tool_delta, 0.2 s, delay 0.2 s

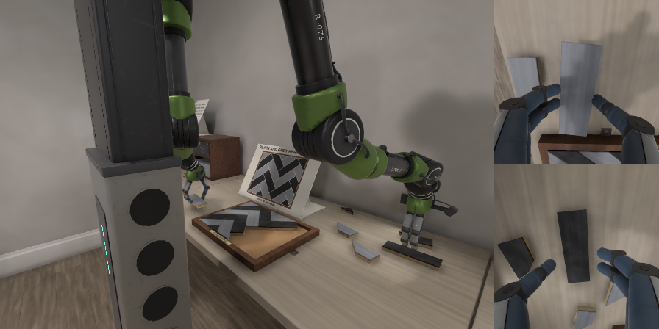R 496 373 636, -2 100 -1, -74 -2 -67, 59, tips 0 -39 146, 12 38 147, -12 37 147. L -238 380 1017, -3 100 -1, 83 3 55, 43, tips 0 30 145, 12 -30 147, -12 -30 147. Base. Camera 1235, 0 21 98, 100 1 0

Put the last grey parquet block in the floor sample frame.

R500500500500500500501t500501500i500500500m500500500 L470536488499500526485t500491498i500507499m500507499 B500500500
